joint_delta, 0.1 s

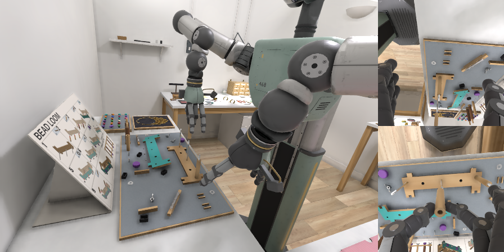R joints 120 35 -112 132 -71 16 101, 394 -142 201, 0 0 -100, 12 99 0, 11, tips 0 -16 144, 23 78 145, 0 12 146, -23 78 145. L joints 103 61 -106 124 -62 16 -31, 429 175 169, -5 -41 -91, 99 -12 0, 126, tips 0 76 145, 23 -74 147, 0 -74 147, -23 -74 147. Torso joints 755. Camera 720 466 456, -43 -82 -37, -90 43 9

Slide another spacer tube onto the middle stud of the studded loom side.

R502498495500504499500489t500506498i500500500m500490496r500500500 L499500499500501499499500 T501
